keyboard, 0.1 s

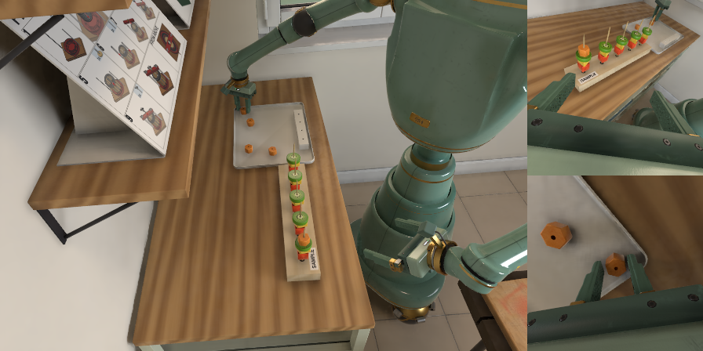R -143 930 1282, 0 100 0, -89 0 45, 35. L 232 747 503, -61 45 65, 73 0 68, 110. Camera 1719, -5 72 69, 100 6 0

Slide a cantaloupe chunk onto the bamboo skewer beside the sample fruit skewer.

R> w1
